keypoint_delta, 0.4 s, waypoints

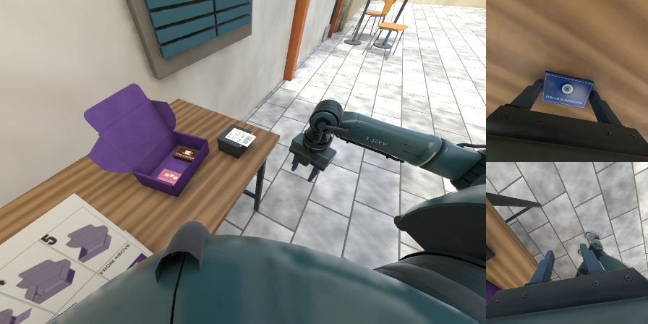R 190 447 348, 0 100 1, 71 0 -70, 50. L -734 571 -124, 0 100 0, 26 0 97, 89. Base. Head -14 49. Camera 1364, 0 75 66, 100 0 0

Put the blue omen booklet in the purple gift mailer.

L500500501496500486504500514
